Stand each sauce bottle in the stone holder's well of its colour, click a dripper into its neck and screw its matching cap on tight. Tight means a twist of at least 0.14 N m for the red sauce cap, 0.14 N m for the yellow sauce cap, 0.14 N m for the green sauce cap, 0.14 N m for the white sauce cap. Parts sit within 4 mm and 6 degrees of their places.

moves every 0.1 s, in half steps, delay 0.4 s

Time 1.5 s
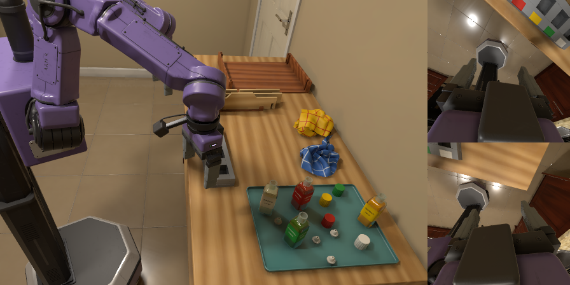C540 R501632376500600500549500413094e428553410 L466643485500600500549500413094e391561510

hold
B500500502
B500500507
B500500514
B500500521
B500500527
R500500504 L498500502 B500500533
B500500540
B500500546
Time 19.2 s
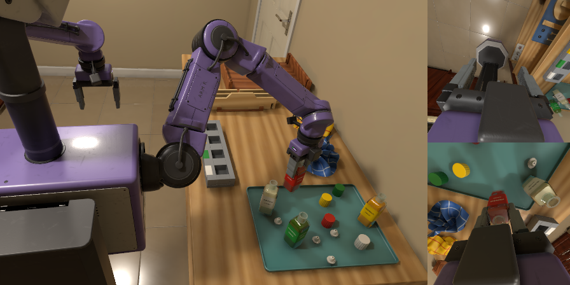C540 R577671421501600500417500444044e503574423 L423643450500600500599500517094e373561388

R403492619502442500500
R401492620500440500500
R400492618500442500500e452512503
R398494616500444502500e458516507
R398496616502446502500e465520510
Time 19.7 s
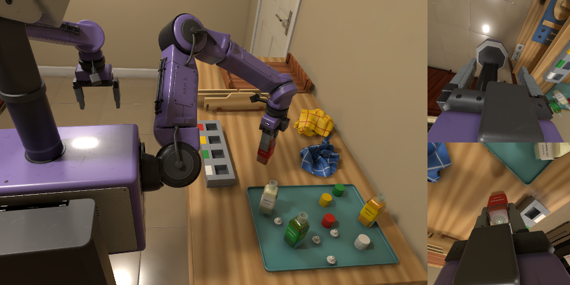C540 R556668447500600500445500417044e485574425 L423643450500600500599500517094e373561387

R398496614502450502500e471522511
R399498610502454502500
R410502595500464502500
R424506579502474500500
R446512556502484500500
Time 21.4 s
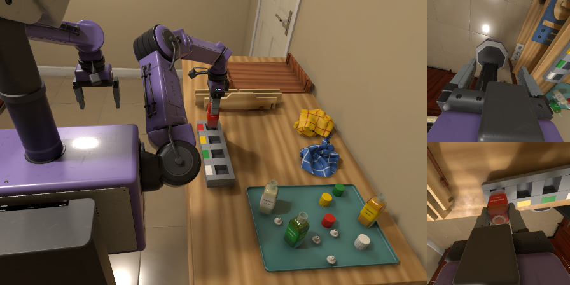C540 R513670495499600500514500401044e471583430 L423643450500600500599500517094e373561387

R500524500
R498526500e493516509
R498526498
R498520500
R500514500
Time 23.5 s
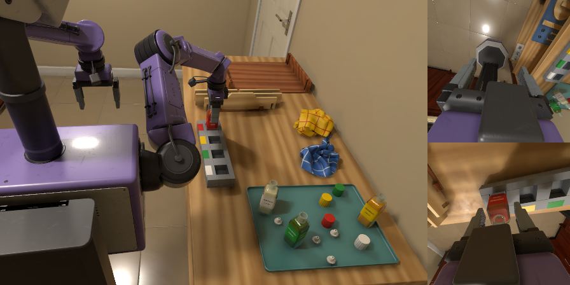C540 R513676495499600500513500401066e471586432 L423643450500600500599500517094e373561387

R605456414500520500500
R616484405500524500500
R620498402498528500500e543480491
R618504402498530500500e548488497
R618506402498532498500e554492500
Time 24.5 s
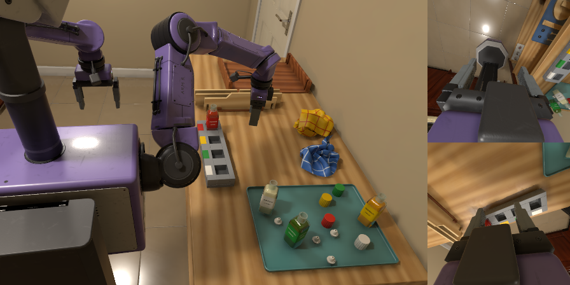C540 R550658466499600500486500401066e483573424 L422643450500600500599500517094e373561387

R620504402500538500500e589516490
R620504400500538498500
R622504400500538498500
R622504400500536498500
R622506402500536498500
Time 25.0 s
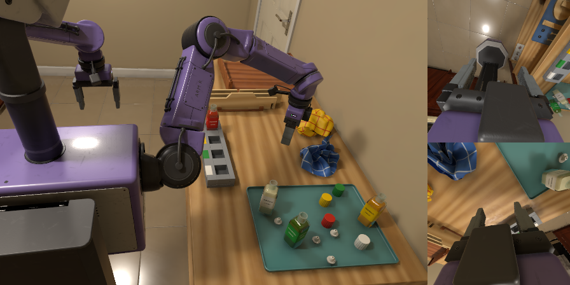C540 R577660444500600500458500409066e500573423 L423643450500600500599500517094e373561387

R620506402500534498500
R620506402500532498500
R620504402500530498500
R620504404500528498500
R613506411500524498500
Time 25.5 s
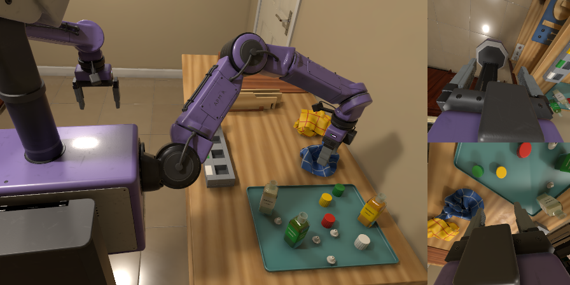C540 R606661420499600500432500427066e527580415 L423643450500600500599500517094e373561387

R598512421500518498500
R572518442500512496500
R544522465
R521518488
R508510497
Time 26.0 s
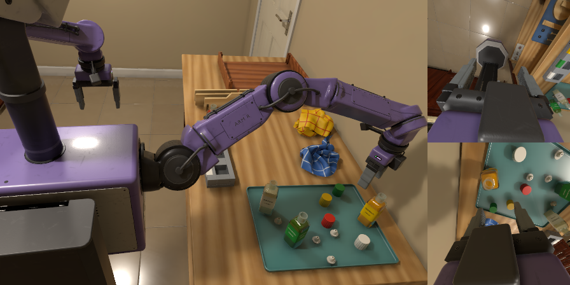C540 R630662401499600500419499441066e546591402 L423643450500600500599500517094e373561387

hold
R500500500500500500500
R500498500
hold
hold
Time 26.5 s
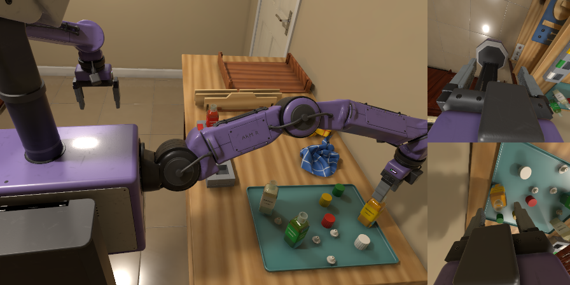C540 R638666395500600500417500444066e554601393 L423643450500600500599500517094e373561387

R500510500
R500522500
R500544500
R502562500
R500566500
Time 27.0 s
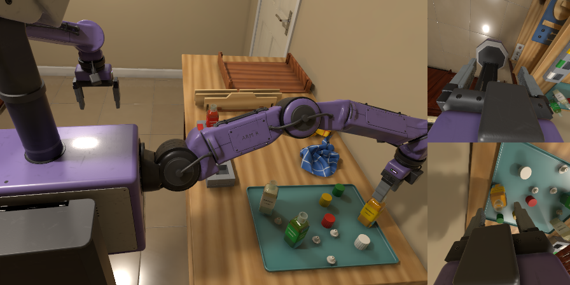C540 R638666395500600500417500444066e554602393 L423643450500600500599500517094e373561387

R500558500
R500542500
R500528500
R500514500500500500500
hold
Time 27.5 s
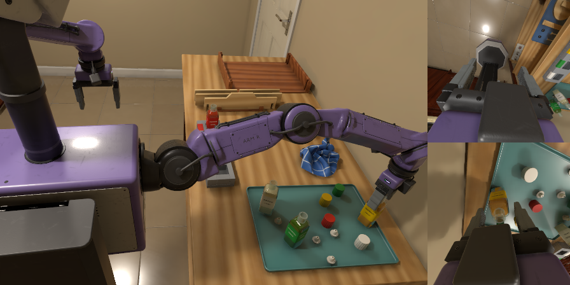C540 R638677395500600500417500444066e555606393 L423643450500600500599500517094e373561387

hold
R498500500500500500460
R498498500500500500460
R500498500500500500460
R500498500500500500490
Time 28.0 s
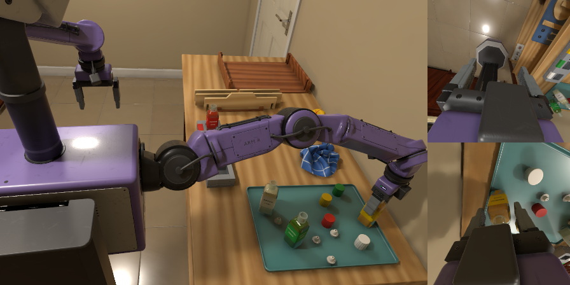C540 R638682395500600500417500444066e556609393 L423643450500600500599500517094e373561387

R500498500500500500490
R498498500500500500490
hold
hold
hold
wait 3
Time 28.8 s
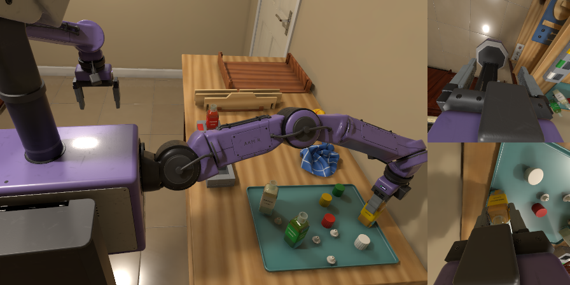C540 R638682395500600500417500444044e556608393 L423643450500600500599500517094e373561387

hold
hold
R498496500
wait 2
R498482500
R492466503e490480515
R475440515500498498500
R455420529500494500500
R421418553500486500500
R393432568498480500500
R372456581498474500500
R365476587498468502500
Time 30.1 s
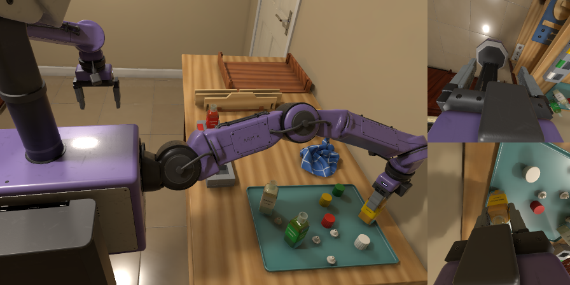C540 R636676397500600500418500443044e552600398 L423642450500600500599500517094e373561387

R365490589500464502500e390438560
R365496587500462502500e389450553
R365498587500460502500
R363498588500458502500
R363498588498458502500
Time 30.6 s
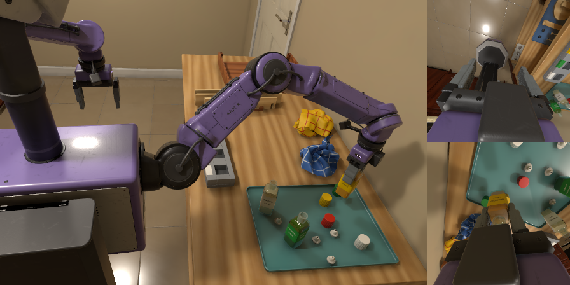C540 R612665413501600500429501430044e529580414 L422643450500600500599500517094e373561387

R363500590498458502500
R365500589500456502500e397480511
R365500589500456502500
R365500587500456502500
R365498587500458502500
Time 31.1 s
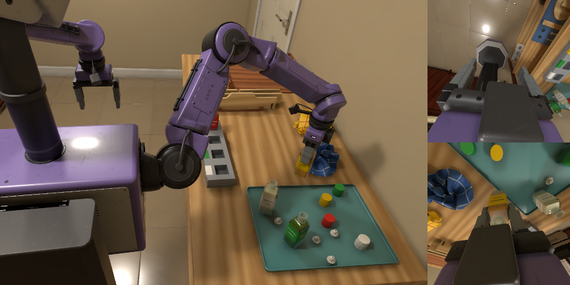C540 R585665430501600500451501413044e509573420 L423643450500600500599500517094e373561387

R365498587500460502500
R365500589500462502500e417504495
R365502589500466500500
R369504587500468500500
R382508577500474502500e453508493
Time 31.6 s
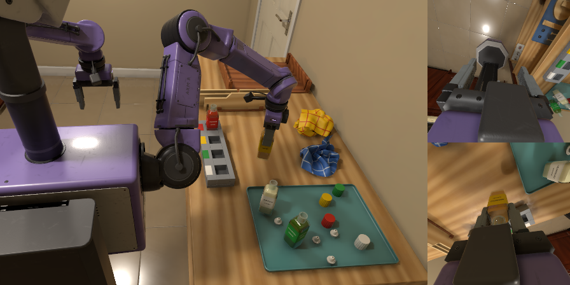C540 R552665452501600500485500401044e483569420 L423643450500600500599500517094e373561387

R399510566500480502500e475502495
R429514548502488502500e494500497
R455514531502492502500e502498500
R477510515e506500499
Re504498500
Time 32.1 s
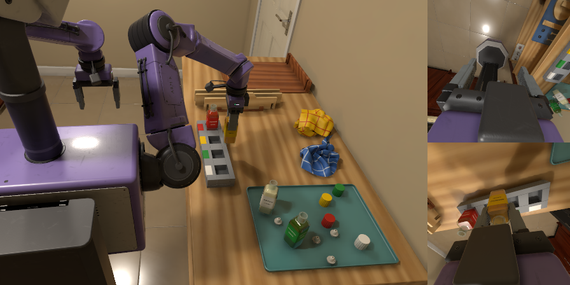C540 R526666469501600499508499400044e470571420 L422643450500600500599500517094e373561387

hold
hold
R500498500
hold
R500504500
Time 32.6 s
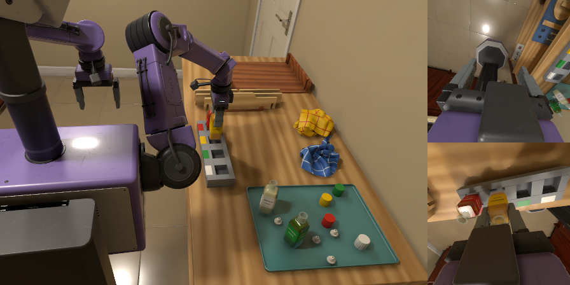C540 R516669475500600500514500401044e470572419 L423643450500600500599500517094e373561387

R502512500
R502516500
R500518500
R500520500
R498526498
R498528500
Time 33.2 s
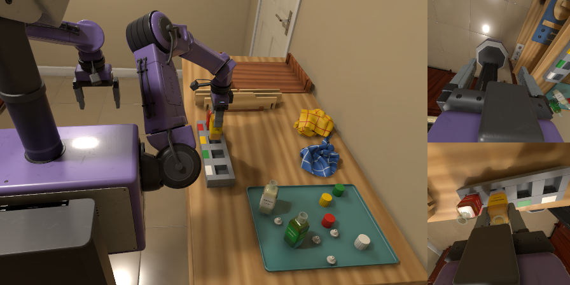C540 R516670475500600500514500401044e470572420 L423643450500600500599500517094e373561387

R500528500
R500522500
R500516500
hold
hold
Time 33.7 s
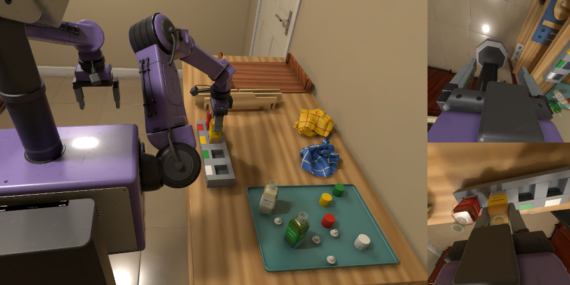C540 R516677475500600500514500401044e471574423 L423643450500600500599500517094e373561387

hold
hold
R500502500500500500522
hold
hold
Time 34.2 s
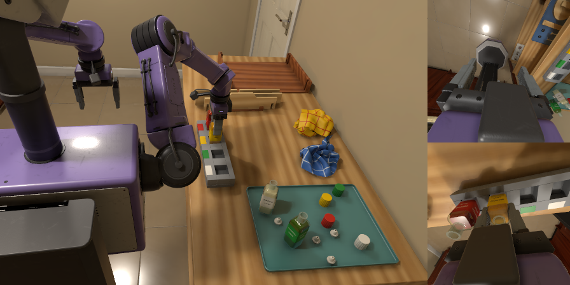C540 R516679475500600500514500401044e472575424 L423643450500600500599500517094e373561387

hold
R500492498
R500482498
R500458498
R500430498
R510410481500502500500
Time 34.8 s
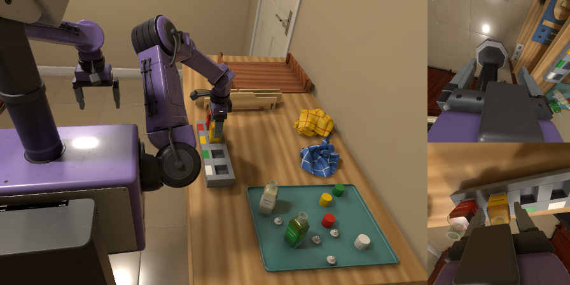C540 R516680475500600500514500401066e472575424 L423643450500600500599500517094e373561387

R527404451500506500500e488458445
R545422419500510500500
R559452393500516500500
R567482378498522500500
R570500371498526500500
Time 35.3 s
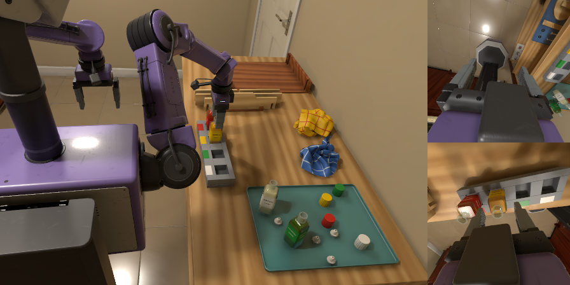C540 R517667474500600500513500401066e471570419 L422643450500600500599500517094e373561388

R572508371498528500500e519480476
R572510369498528500500e524484481
R572510369498528500500e530486485
R570510369498528500500e539486486
R570510369498528498500e547486489
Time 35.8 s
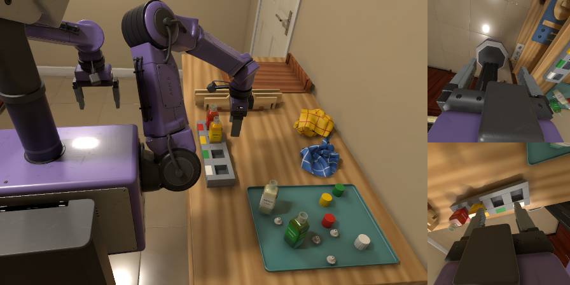C540 R533659447500600501497501400066e472561406 L423643450500600500599500517094e373561387

R570512371498526498500e548492501
R565514380498520498500e550502513
R555516397498516498500e550506515
R540520425498510498500e545504509
R525522455498506498500e537504506
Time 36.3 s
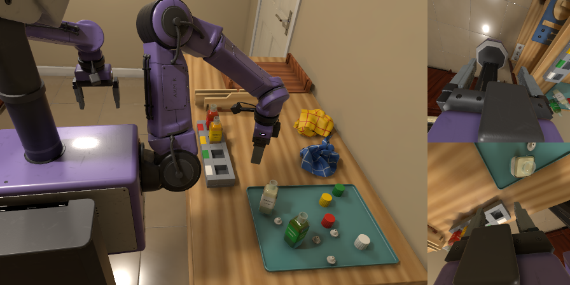C540 R549661418500600501476501403066e482557403 L423642450500600500599500517094e373561388

R513520476
R505512491
hold
hold
hold
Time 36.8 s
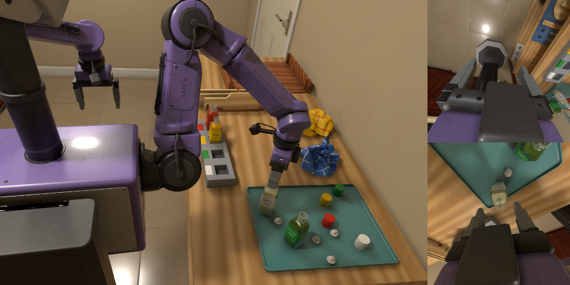C540 R557665403500600500468500405066e491558404 L423643450500600500599500517094e373561388

hold
hold
R502502500
hold
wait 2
R500510500
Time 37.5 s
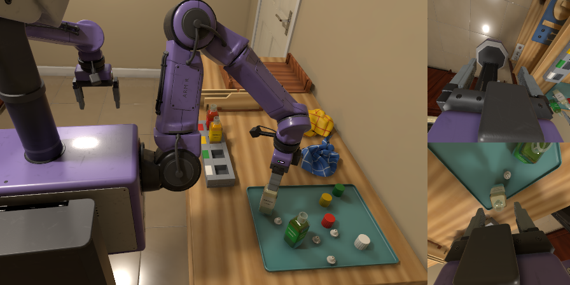C540 R557666403500600500468500405066e492558404 L423643450500600500599500517094e373561387

R498522500
R498544500
R498560500
R500566500500502500500
R500560500
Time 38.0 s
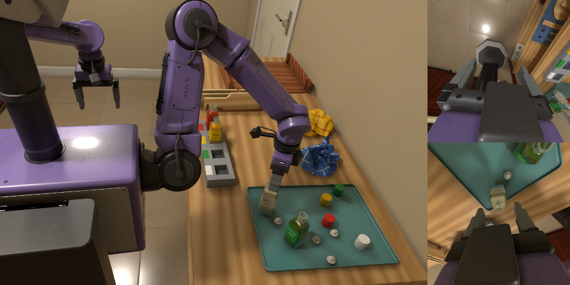C540 R558667403500600500468500405066e492558405 L422643450500600500599500517094e373561387

R500544500
R498528500
hold
hold
hold
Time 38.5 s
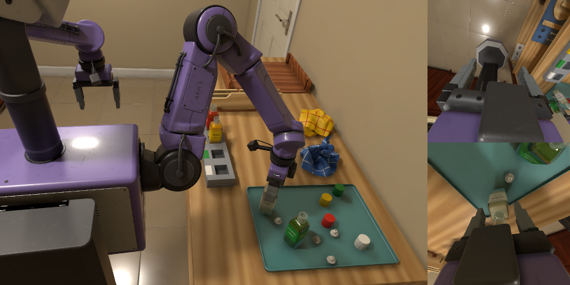C540 R558680403500600500467500405066e502561407 L423643450500600500599500517094e373561387

R500500500500500500460
R500500500500500500460
R500500500500500500460
R500500500500500500490
R500500500500500500490
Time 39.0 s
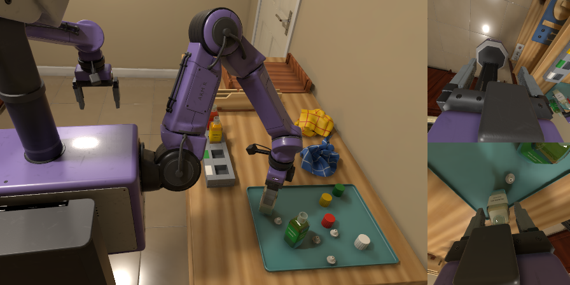C540 R557682403500600500467500406048e505562407 L423643450500600500599500517094e373561387

R500500500500500500490
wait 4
R498490500
R496478502
R485456514500496500500
R471440527500492500500
R445436548500482500500
R423442569500472500500e390490488
R409458583500462502500e392496486
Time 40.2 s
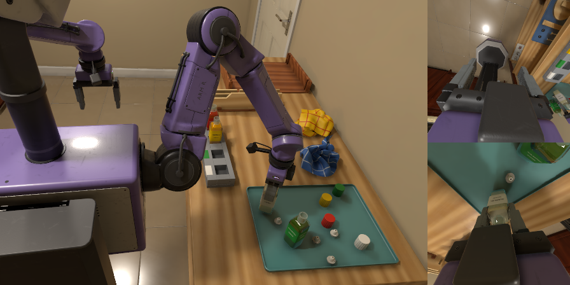C540 R557680403500600500467500405044e503561407 L423643450500600500599500517094e373561387

R403474589500458502500
R401486591500456502500
R405492587502460502500
R418498578502466502500
R432504562502476502500
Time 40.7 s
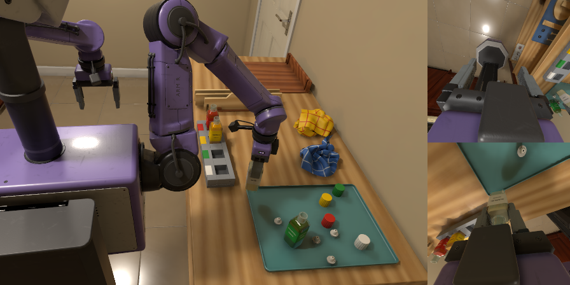C540 R543668416500600500486500401044e482558405 L422643450500600500599500517094e373561387

R453510544500484502500
R471512527
R487510513500496500500
hold
hold
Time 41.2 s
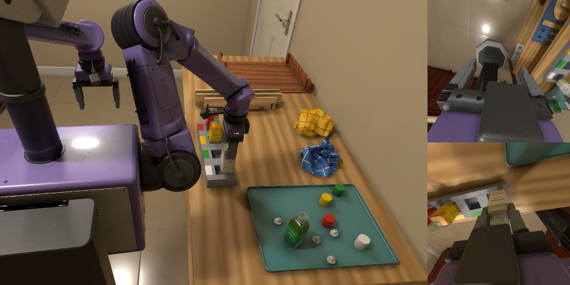C540 R523668434500600500513500401044e467560401 L422643450500600500599500517094e373561387

hold
R498504500
R498510500
R498516500
R500516500
R500520500
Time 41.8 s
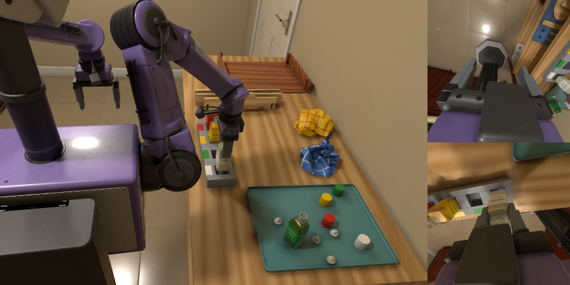C540 R522670436500600500514500401044e467560402 L423643450500600500599500517094e373561387

R500524498e512506519
R500528498e512508521
R500526500e512508519
R500520500e511506513
R498514500e509504509
